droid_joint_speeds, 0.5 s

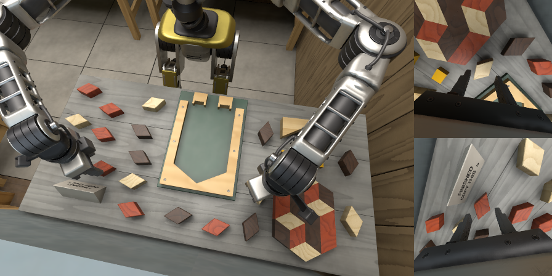R joints 86 30 -89 74 -93 88 -89, 539 -170 71, 0 0 -100, -73 -68 0, 53. L joints 90 47 -96 77 -88 84 -118, 526 296 71, 0 0 -100, 53 -85 0, 53. Torso joints 413. Base. Camera 621 176 641, -34 -8 -94, -17 98 -2

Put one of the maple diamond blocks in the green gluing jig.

[0.00, 0.00, 0.00, 0.00, 0.00, 0.00, 0.00, 0.52, -0.12, -0.03, -0.03, -0.05, -0.05, -0.12, -0.02, 0.52, 0.000, 0.000, 0.000, 0.000]
